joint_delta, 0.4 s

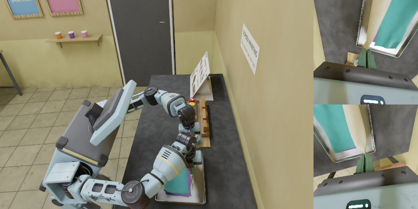R joints 133 18 -78 71 87 -102 -37, 624 -107 185, 14 0 -99, 99 0 14, 3. L joints 143 18 -96 71 -79 91 -37, 624 99 184, 14 0 -99, -99 0 -14, 3. Torso joints 309. Base. Camera 611 -831 1112, -14 80 -58, 99 12 -9

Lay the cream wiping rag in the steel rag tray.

R471526498564481525537498 L484524492560478470530497 B500500500
